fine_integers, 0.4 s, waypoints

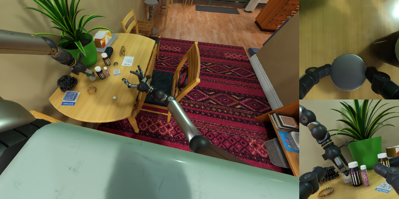R 537 243 138, 26 91 31, 96 -23 -15, 69, tips 0 -44 145, 23 103 129, 0 43 147, -23 103 129. L 567 579 55, 34 -3 -94, -9 -100 0, 44, tips 0 31 144, 23 -93 137, 0 -30 146, -23 -93 137. Camera 121 17 606, 50 11 -86, 21 -98 0
53685,24331,13767,-11837,-7500,-14395,6880,0,-4396,14451,2303,10255,12901,0,4254,14654,-2303,10255,12900,56708,57869,5527,30781,-1345,5411,4384,0,3109,14419,2303,-9294,13729,0,-3044,14585,-2303,-9294,13728

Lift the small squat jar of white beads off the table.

53685,24334,13764,-11838,-7501,-14396,6940,0,-4458,14466,2303,10263,12891,0,4304,14646,-2303,10264,12891,56823,57859,5612,30780,-1345,5409,2905,0,-306,13060,2303,-8599,14192,0,1911,11986,-2303,-8599,14192
